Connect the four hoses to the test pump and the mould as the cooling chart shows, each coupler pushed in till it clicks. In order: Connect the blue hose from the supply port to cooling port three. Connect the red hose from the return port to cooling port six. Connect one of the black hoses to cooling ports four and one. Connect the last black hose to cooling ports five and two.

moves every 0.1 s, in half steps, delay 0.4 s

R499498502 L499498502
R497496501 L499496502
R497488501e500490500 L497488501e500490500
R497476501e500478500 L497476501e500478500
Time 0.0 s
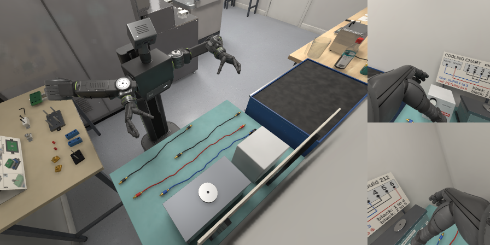C552 R453635354578544455451498413081t513490603i518589604m503590605r489590602l476588586e356617395 L550634434485546412409528530081t513510603i518411604m503411605r489410602l476412586e548654547

R499464502e501462498 L497464501e500464500
R498452503e501452498 L498450503e500454500
R498440503e502444501 L498440503e502446497
R496432502e500440504 L499432502e503442495
R497434501e501440503 L497434501e503442495
R497438501e502442501 L497438501e501442498
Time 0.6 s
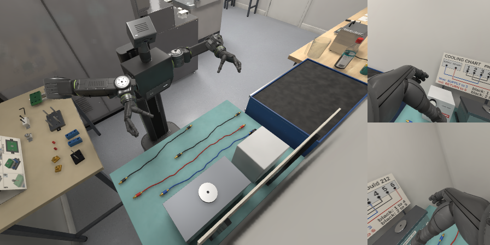C552 R453631353578544455451498413081t513490603i518589604m503590605r489590602l476588586e356612395 L551630434485546412409528530081t513510603i518411604m503411605r489410602l476412586e548650546

R499442502e501444498 L497442501e500444500
R499442502e500444500 L499442502e500444500
R499444502e500444500 L499446502e500446500
R497444501e500444500 L498444503e500446500
R497442501e500444500 L496442502e500444500
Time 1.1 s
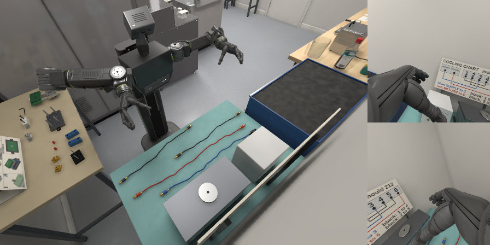C552 R453619354578544455451498413081t513490603i518589604m503590605r489590602l476588586e356602395 L551619434485546412409528530081t513510603i518411604m503411605r489410602l476412586e548640546

R496444502e500444500 L496444502e500444500
R498444503e500444500 L497444501e500444500
R498446503e501446498 L499446502e500446500
R499446502e501446498 L499444502e500446500
R497446501e501446498 L499444502e500446500
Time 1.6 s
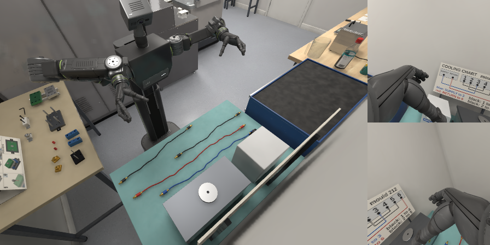C552 R453608353578544455451498413081t513490603i518589604m503590605r489590602l476588586e356591395 L551607434485546412409528530081t513510603i518411604m503411605r489410602l476412586e548629546

R497444501e500444500 L497442501e501444498
R497444501e500444500 L497444501e501446498
R497444501e500444500 L496444502e500446500
R499444502e500444500 L498444503e500446500
R498444503e500444500 L498446503e500446500
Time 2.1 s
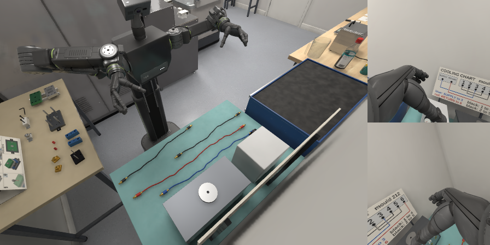C552 R453597354578544455451498413081t513490603i518589604m503590605r489590602l476588586e356580395 L551596434485546412409528530081t513510603i518411604m503411605r489410602l476412586e548618546

R498450503e501446498 L499450502e499446502
R498460503e500452496 L497460501e497450505
R497474501e500466496 L497472501e498464503
R497486501
hold
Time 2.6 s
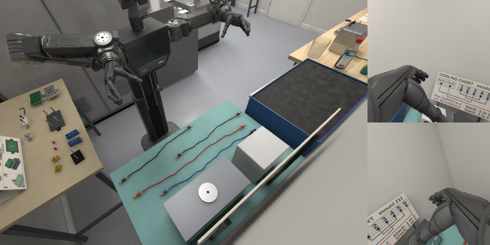C552 R453586353578544455451498413081t513490603i518589604m503590605r489590602l476588586e356569395 L551585434485546412409528530081t513510603i518411604m503411605r489410602l476412586e548607546

hold
hold
B502500499
B510502495
B523504490
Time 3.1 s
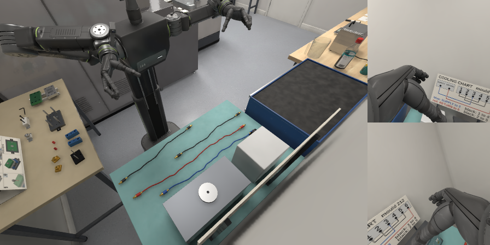C552 R453581354578544455451498413081t513490603i518589604m503590605r489590602l476588586e356563395 L551580434485546412409528530081t513510603i518411604m503411605r489410602l476412586e548600547

L505502496 B536505485
B544506481
B547507479
B545507480
B538505484
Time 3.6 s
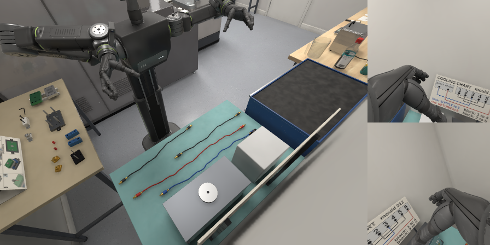C552 R454579349577543453449498414081t513490603i518589604m503590605r489590602l476588586e360562391 L554579427483545413410528532081t513510603i518411604m503411605r489410602l476412586e556600537

B526504489
B512502494
hold
hold
hold
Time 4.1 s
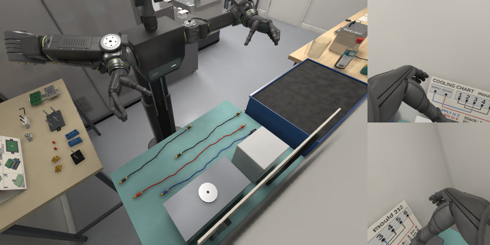C552 R464581330573544449443498418081t513490603i518589604m503590605r489590602l476588586e369563382 L569581402477546414412527538081t513510603i518411604m503411605r489410602l476412586e575600516

hold
hold
hold
hold
hold
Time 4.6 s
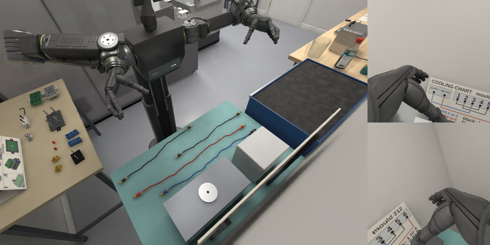C552 R462580332574543448443498418081t513490603i518589604m503590605r489590602l476588586e370562381 L567580403477546414412528539081t513510603i518411604m503411605r489410602l476412586e575600514

hold
hold
hold
hold
E512510
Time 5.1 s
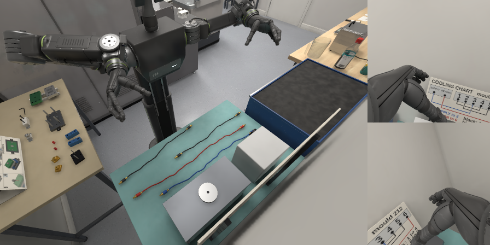C552 R463580331573544448443498418081t513490603i518589604m503590605r489590602l476588586e370563381 L567580402477546414412528539081t513510603i518411604m503411605r489410602l476412586e575600515

E531526
E546539
E543537
hold
hold
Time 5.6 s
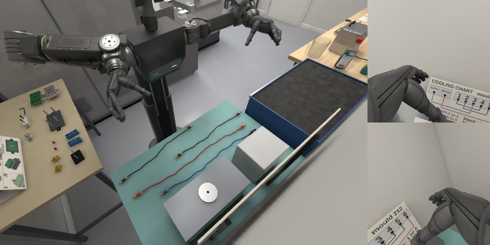C552 R463580331573544448443498418081t513490603i518589604m503590605r489590602l476588586e370562381 L568580402477546414412528539081t513510603i518411604m503411605r489410602l476412586e575600514

hold
hold
hold
hold
hold
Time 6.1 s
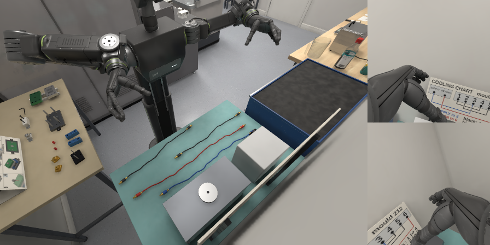C552 R463580331573544448443498418081t513490603i518589604m503590605r489590602l476588586e370562381 L568580402477546414412528539081t513510603i518411604m503411605r489410602l476412586e575600514

Lm500501500
Li498500500m500513500r500507501l500501501
Li497500500m500540488r500532497l501517506
Li496500500m501546471r501553476l505544499
Li497500500m502535461r502546460l506552476
Lm502515469r501523459l504535460
Lr501504476l501511467
Lr500500493l500501487
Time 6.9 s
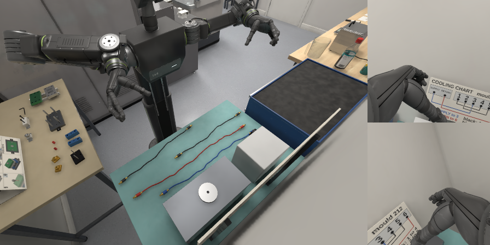C552 R463580331573544448443498418081t513490603i518589604m503590605r489590602l476588586e370562381 L567580402477546414412528539073t513510603i515411604m503439600r490432602l477423590e575600514

Lr500500498l500500496
Rm500499500 Lr500500498
Ri498500500m500487500r500493501l500499501
Ri497500500m500460488r500468497l501483506
Ri496500500m501454471r501447475l505456499 Ll500499499
